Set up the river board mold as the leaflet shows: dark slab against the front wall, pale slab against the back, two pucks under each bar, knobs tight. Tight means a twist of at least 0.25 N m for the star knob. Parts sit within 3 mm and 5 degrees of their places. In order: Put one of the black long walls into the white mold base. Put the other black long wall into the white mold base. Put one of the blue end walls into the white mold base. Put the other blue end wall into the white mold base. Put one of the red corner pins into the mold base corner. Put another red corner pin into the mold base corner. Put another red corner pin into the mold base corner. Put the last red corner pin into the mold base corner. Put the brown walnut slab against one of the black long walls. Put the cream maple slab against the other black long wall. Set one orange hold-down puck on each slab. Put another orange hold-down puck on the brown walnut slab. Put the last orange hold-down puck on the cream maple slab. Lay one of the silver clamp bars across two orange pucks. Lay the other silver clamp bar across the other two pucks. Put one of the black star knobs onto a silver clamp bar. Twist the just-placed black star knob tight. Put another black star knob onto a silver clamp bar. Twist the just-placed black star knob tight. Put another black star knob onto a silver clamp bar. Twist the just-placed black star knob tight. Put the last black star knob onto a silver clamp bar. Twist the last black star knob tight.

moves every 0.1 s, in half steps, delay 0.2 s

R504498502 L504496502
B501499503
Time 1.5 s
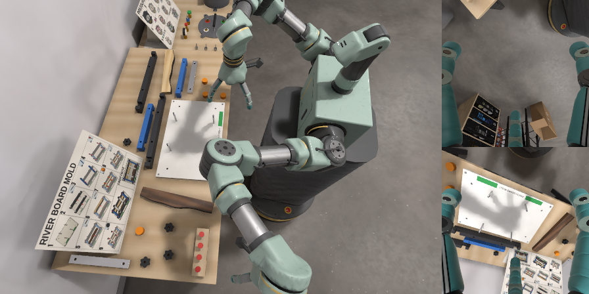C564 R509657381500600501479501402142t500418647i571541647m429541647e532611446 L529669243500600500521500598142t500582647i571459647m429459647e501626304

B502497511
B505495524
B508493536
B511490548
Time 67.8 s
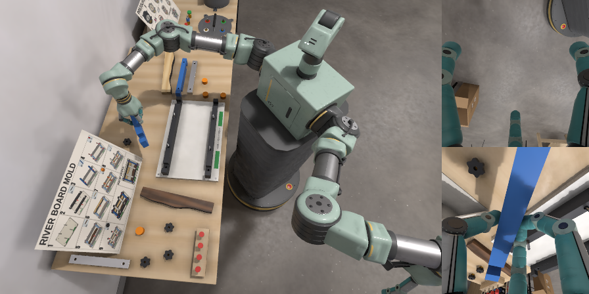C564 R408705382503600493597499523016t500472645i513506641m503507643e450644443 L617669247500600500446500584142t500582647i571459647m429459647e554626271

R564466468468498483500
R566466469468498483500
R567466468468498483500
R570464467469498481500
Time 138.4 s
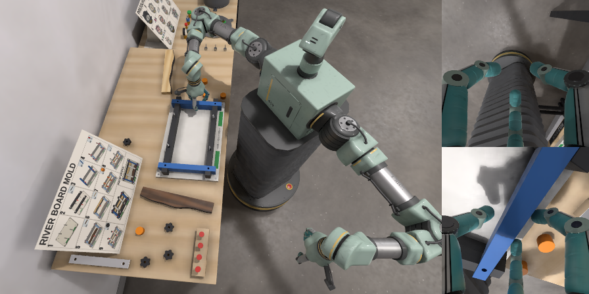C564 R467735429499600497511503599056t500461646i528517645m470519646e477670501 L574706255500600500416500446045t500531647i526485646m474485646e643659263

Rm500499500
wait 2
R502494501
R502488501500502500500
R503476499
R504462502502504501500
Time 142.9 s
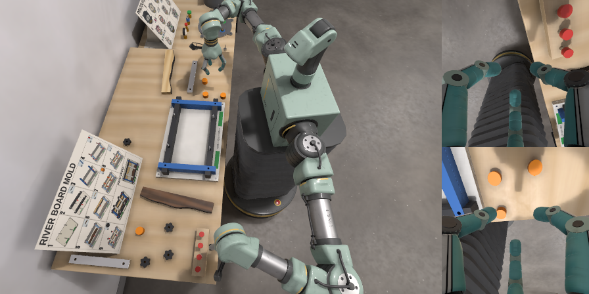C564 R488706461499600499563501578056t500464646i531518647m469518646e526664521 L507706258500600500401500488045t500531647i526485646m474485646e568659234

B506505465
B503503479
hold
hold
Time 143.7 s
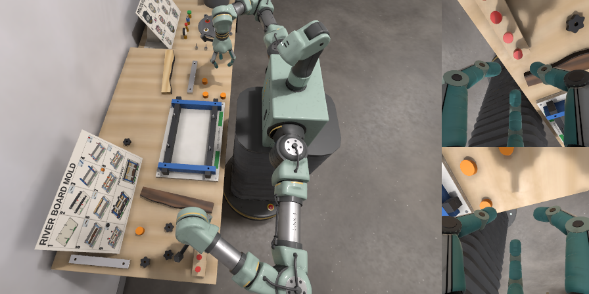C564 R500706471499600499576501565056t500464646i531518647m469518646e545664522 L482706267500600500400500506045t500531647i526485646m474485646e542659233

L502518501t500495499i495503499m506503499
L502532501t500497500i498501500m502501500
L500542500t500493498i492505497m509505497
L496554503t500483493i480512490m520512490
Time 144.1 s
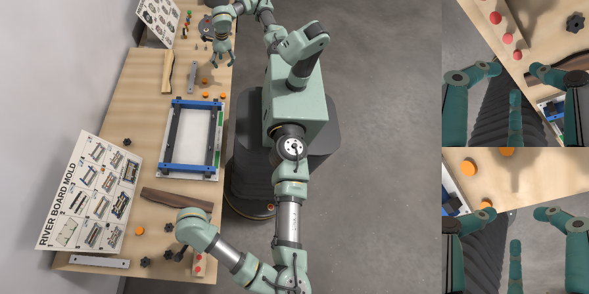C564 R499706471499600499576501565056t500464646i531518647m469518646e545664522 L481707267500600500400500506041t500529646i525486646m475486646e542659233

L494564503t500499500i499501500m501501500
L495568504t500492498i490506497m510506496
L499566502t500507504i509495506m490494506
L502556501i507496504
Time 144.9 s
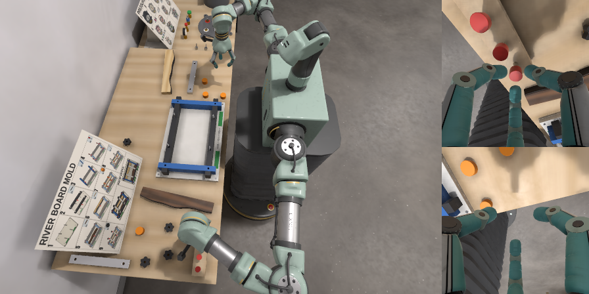C564 R499706471499600499576501565056t500464646i531518647m469518646e545664522 L480726268500600500400500506029t500523646i519489646m480489647e542661233

L502504501
hold
hold
hold
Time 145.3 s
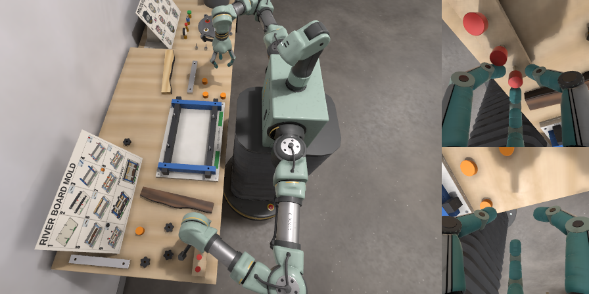C564 R499706471499600499576501565056t500464646i531518647m469518646e545664522 L480729268500600500400500506031t500524646i520488646m479488647e541662233

Lt500496500i497502500m504502500
Lt500495500i496502500m505502500
Lt500495500i496502500m505503500
Lt500495500i496502500m505503500
Lt500495500i496502500m505503500
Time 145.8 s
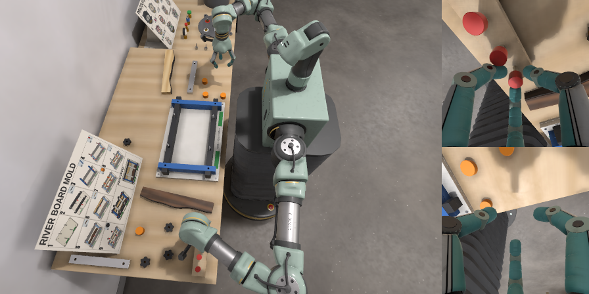C564 R499706471499600499576501565056t500464646i531518647m469518646e545664522 L480729268500600500400500506024t500520646i518490647m483490647e541662233

Lt500495500i496503500m505503500
Lt500499500i499501500m502501499
Lt500488494i485509491m516510490
Lt500477485i471516478m529517477
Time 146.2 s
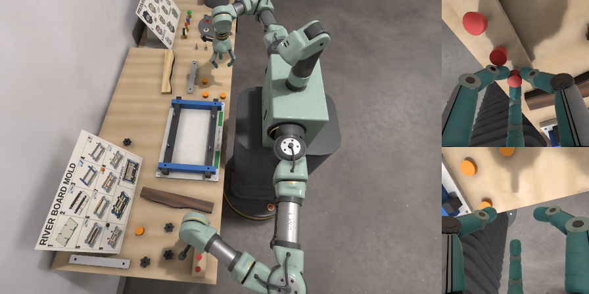C564 R499706471499600499576501565056t500464646i531518647m469518646e545664522 L480729268500600500400500506017t500516647i515491647m486492648e541662233

Lt500469478i463521467m537521466
Lt500475484i469518476m531518475
Lt500480488i474516480m527516480
hold
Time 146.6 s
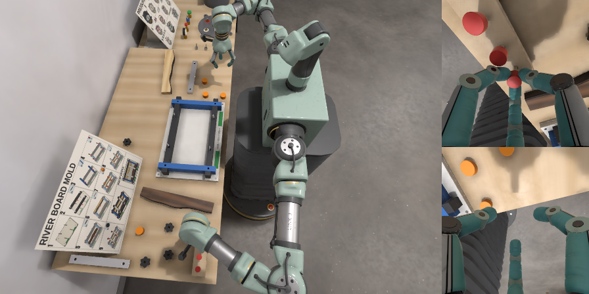C564 R499706471499600499576501565056t500464646i531518647m469518646e545664522 L480729268500600500400500506013t500513645i513492646m488492646e541662233

L503494499
L503490499
L503480499
L503472499
L503458499
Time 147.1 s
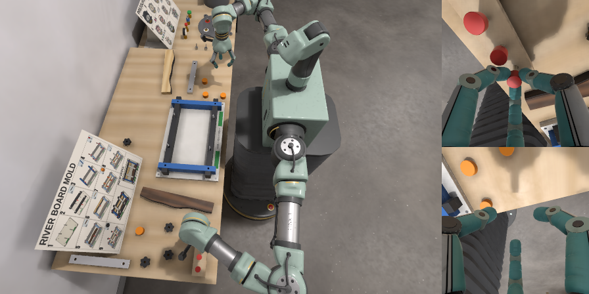C564 R499706471499600499576501565056t500464646i531518647m469518646e545664522 L480728268500600500400500506013t500514645i513492646m487493646e542662233

L504448500
L504436502t500477486i470518477m530517476
L504426505t500480488i473516480m527516480
L505424512
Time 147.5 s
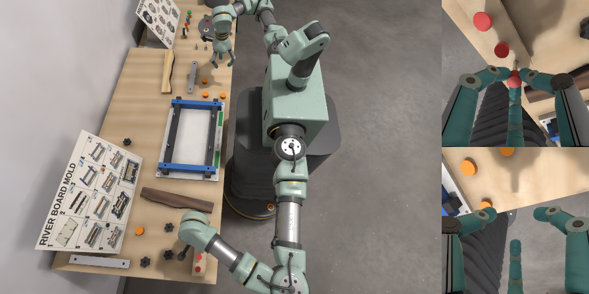C564 R499706471499600499576501565056t500464646i531518647m469518646e545664522 L481722268500600500400500506013t500514645i513492646m487493646e542661233

L502430526
L503448549
L503468576
L505486598
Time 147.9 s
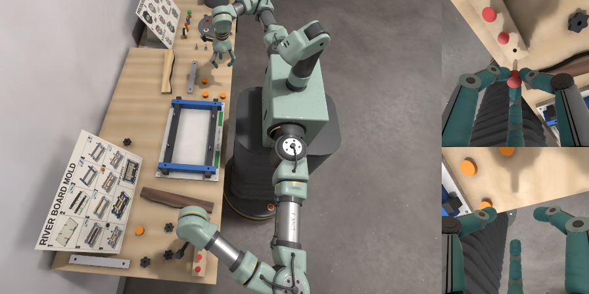C564 R499706471499600499576501565056t500464646i531518647m469518646e545664522 L481710270500600500400500506013t500514645i513492646m487493646e542660233

L504496611
L504500616e409492526
L505500614
L508500613
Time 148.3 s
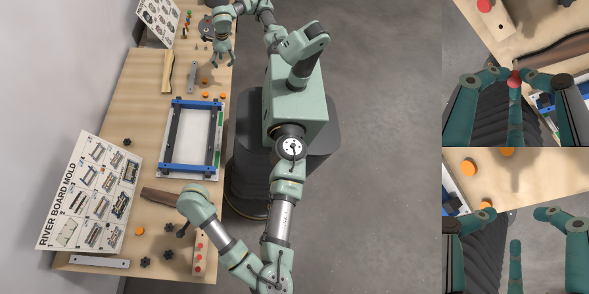C564 R499706471499600499576501565056t500464646i531518647m469518646e545664522 L481708286500600500400500506013t500514645i513492646m487493646e532659235

L510502614m527515480
L512504615
L512502615e386500566
L508500608
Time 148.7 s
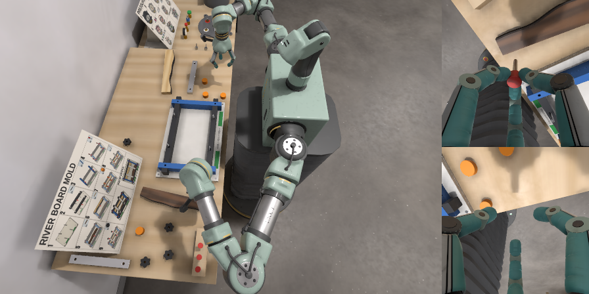C564 R499706471499600499576501565056t500464646i531518647m469518646e545664522 L482708302500600499400500506013t500514645i513492646m487493646e515658241

L506500600
L504500590
L507500581
L507498567
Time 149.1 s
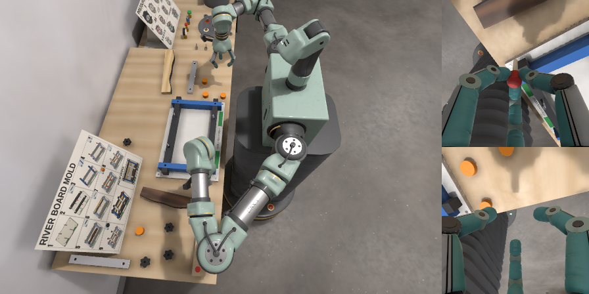C564 R499706471499600499576501565056t500464646i531518647m469518646e545663522 L483709323500600499400500506013t500514645i513492646m487493646e497658252

L508498554
L506498540
L505498532
L504500522
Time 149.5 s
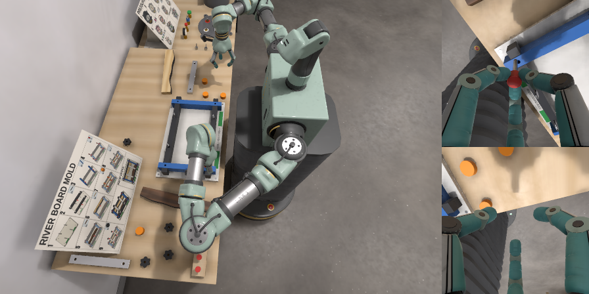C564 R499706471499600499576501565056t500464646i531518647m469518646e545663522 L484709333500600500400500506013t500514645i513492646m487493646e485659263

hold
hold
hold
hold
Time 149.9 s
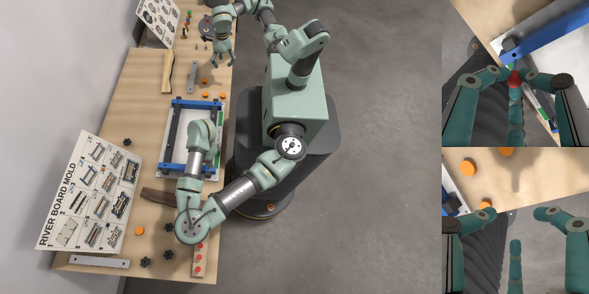C564 R499706471499600499576501565056t500464646i531518647m469518646e545663522 L484709338500600500400500506013t500514645i513492646m487493646e481660268

hold
L504502497
L502506496498500499500
L502512496
L502514496496500500500
L505516496496500500500
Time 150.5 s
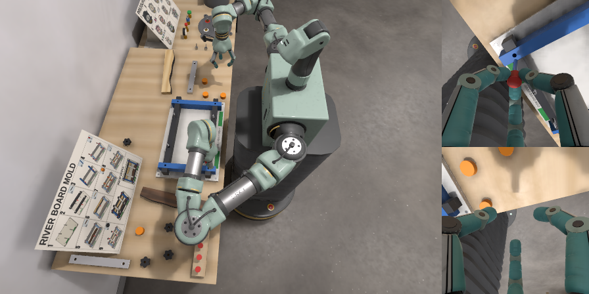C564 R499706471499600499576501565056t500464646i531518647m469518646e545663522 L484710337500600499400500506013t500514645i513492646m487493646e481660268

L505514496496500500500
L504512497496500500500
L504508497
L503506499
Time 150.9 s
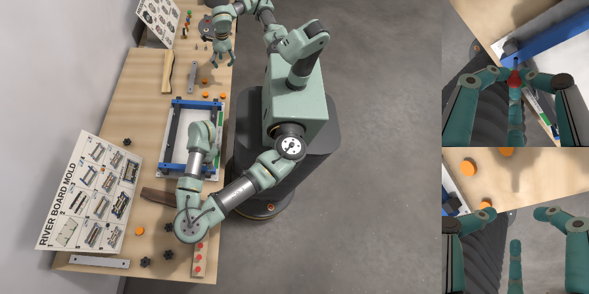C564 R499706471499600499576501565056t500464646i531518647m469518646e545663522 L484713337501600497400501506013t500514645i513492646m487493646e481661269

hold
hold
hold
hold
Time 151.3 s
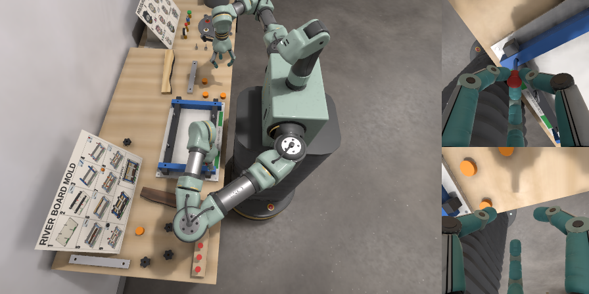C564 R499706471499600499576501565056t500464646i531518647m469518646e545663522 L485714337501600496400501506013t500514645i513492646m487493646e480662270

hold
L500500500
L500504500
L503508499
L503510499
L504510497
L503512499
L503512499
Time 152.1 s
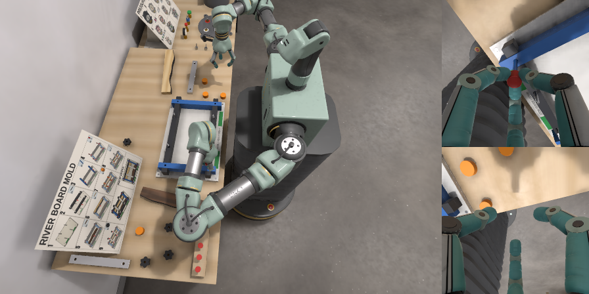C564 R499706471499600499576501565056t500464646i531518647m469518646e545663522 L484715337501600496400501506013t500514645i513492646m487493646e480663270

L502512501
L502512501
L502512501
L502514501
